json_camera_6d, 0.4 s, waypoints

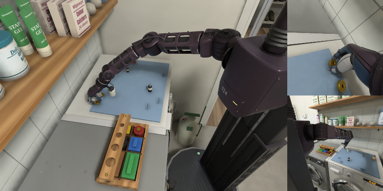R -264 37 982, 1 70 72, -94 25 -23, 18, tips 13 22 105, 18 54 106, 4 53 105, -8 33 55, -18 33 51. Base. Camera 1603, -1 -69 -72
{"arm": {"position": [-0.264, 0.037, 0.982], "rotation": [0.342, 0.671, -0.658, -0.940, 0.251, -0.233], "gripper": 0.018, "thumb": [0.013, 0.022, 0.105], "index": [0.018, 0.054, 0.106], "middle": [0.004, 0.053, 0.105], "ring": [-0.008, 0.033, 0.055], "little": [-0.018, 0.033, 0.051]}, "base": [0.000, 0.000, 0.000]}

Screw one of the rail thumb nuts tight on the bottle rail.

{"arm": {"position": [-0.256, 0.023, 0.956], "rotation": [0.342, 0.671, -0.657, -0.939, 0.251, -0.233], "gripper": 0.004, "thumb": [0.014, 0.036, 0.102], "index": [0.017, 0.045, 0.102], "middle": [0.004, 0.050, 0.105], "ring": [-0.008, 0.033, 0.055], "little": [-0.018, 0.033, 0.051]}, "base": [0.000, 0.000, 0.000]}
